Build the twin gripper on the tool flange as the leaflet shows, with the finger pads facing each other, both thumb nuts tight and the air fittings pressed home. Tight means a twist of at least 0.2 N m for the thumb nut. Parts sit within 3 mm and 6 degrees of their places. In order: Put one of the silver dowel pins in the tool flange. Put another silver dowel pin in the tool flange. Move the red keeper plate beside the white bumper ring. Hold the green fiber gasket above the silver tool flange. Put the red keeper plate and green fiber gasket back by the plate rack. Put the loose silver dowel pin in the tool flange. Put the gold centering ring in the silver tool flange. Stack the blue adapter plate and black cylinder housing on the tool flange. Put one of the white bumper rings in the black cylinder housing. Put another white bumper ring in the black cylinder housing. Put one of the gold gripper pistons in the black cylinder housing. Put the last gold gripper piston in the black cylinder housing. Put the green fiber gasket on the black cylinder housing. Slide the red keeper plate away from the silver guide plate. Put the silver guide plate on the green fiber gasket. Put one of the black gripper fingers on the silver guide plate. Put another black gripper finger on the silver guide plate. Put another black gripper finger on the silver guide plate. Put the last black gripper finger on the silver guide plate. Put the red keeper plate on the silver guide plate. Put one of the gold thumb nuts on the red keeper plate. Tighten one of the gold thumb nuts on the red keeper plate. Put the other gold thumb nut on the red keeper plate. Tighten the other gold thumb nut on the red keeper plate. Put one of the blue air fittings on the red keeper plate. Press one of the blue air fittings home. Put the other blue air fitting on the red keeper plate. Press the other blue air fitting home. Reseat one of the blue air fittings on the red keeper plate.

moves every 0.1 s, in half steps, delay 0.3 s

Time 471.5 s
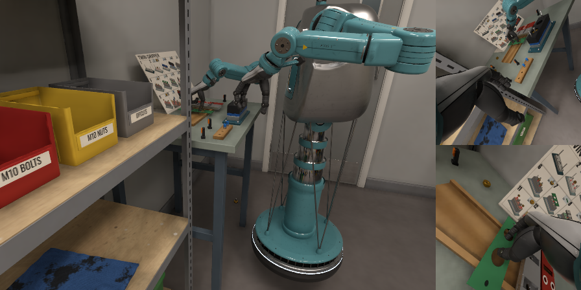C522 R478581577501600500403501526013t515526625i516566626m506544571e555542620 L531549463500600500571500430070t515496624i521411625m504411625e613502418

R500480500
R500480500
R500480500
R499482498
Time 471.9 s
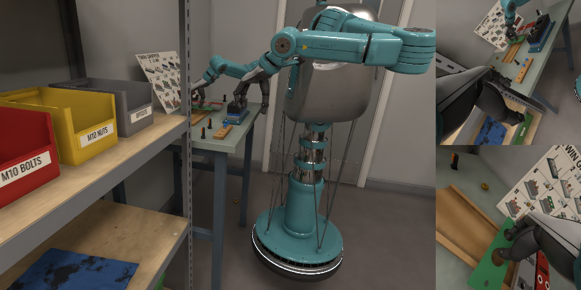C522 R478577577501600500403501526013t515526625i516566625m506544571e555541620 L531549463500600500571500430070t515496624i521411625m504411625e613502418

R499486498
R500492500
R500496500
hold
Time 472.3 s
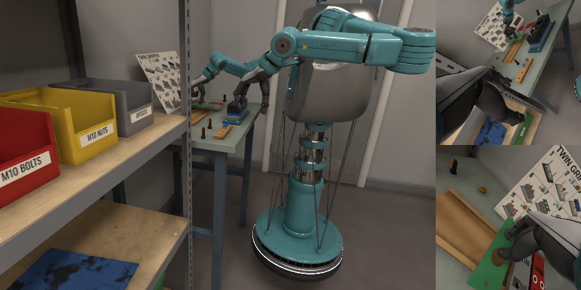C522 R478573577501600500403501526013t515526625i516566625m506544571e554540620 L531549463500600500571500430070t515496624i521411625m504411625e613502418

hold
R500496500
R500488500
R501480502
R504476503
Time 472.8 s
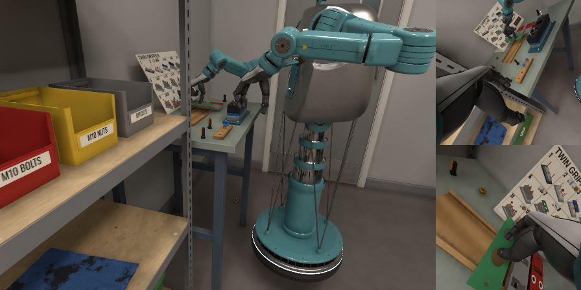C522 R478572577501600500403501526013t515526625i516566625m506544571e554540620 L531549463500600500571500430070t515496624i521411625m504411625e613502418

R506474504
R507476505502496499500
R507478505502488499500
R508478507500482500500
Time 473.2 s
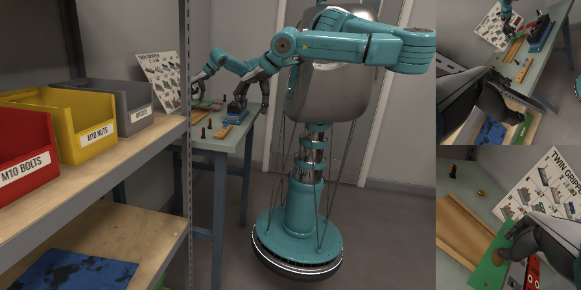C522 R478569577501600500403501526013t515526625i516566625m506544571e553539621 L531549463500600500571500430070t515496624i521411625m504411625e613502418

R511478508500478500500
R513480509500476500500e503492534
R514482511500476500500
R515482513500478500500
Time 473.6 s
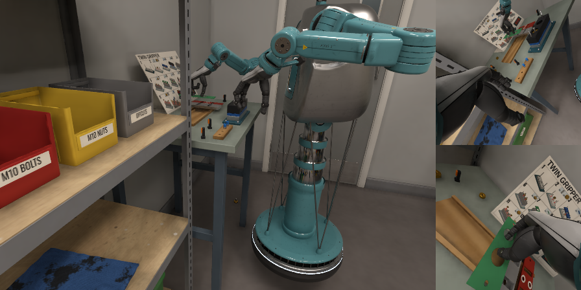C522 R480563578501600501402500518013t515526625i516566625m506544571e553538624 L531549463500600500571500430070t515496624i521411625m504411625e613502418

R517482512499478498500
R517484512499476498500
R517486512500476500500
R517488512500478500500
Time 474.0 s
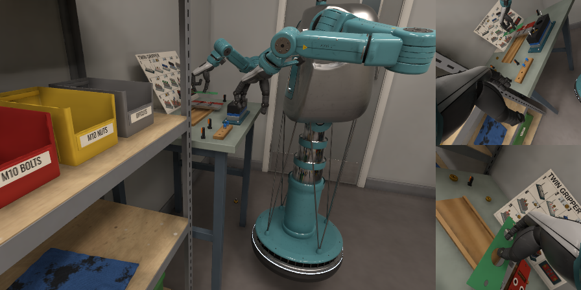C522 R483559580500600501400500501013t515526625i516566625m506544571e554536631 L531549463500600500571500430070t515496624i521411625m504411625e613502418

R518488514499478498500
R518488514499478498500
R520488515500478500500
R522490514500476500500
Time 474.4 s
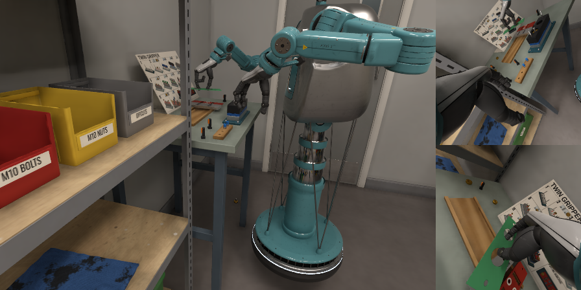C522 R487556583500600501401500483013t515526625i516566625m506544571e556536637 L531549463500600500571500430070t515496624i521411625m504411625e613502418

R519492513498476501500
R519492513500478500500
R520492515499478498500
R520492515499476498500m500500501
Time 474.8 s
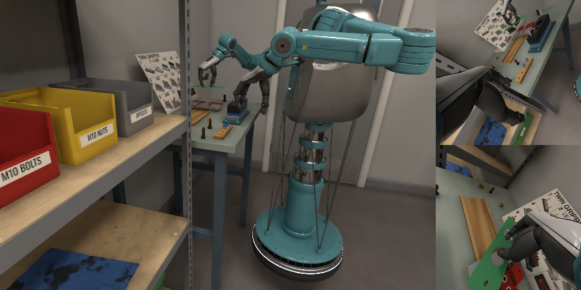C522 R492553586500600501407500464013t515526625i516566625m506544571e560534645 L531549463500600500571500430070t515496624i521411625m504411625e613502418

R520494515500476500500t499500500i500502500m500500502
R520494515500478500500i499502500
R522494514500478500500m500500502
R522494514499478498500m500500502
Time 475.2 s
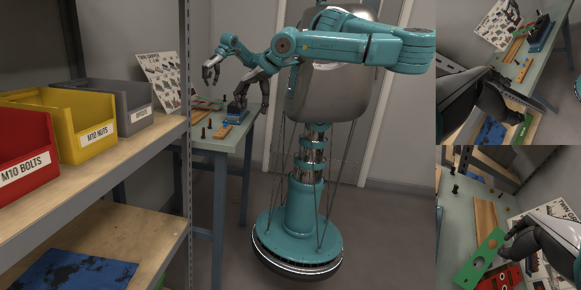C522 R496552589500600500413500450010t515528624i516564625m506544571e562533649 L531549463500600500571500430070t515496624i521411625m504411625e613502418

R522496514499478498500t501500500
R522496514500476500500
R522496514500476500500
R521496512500478500500
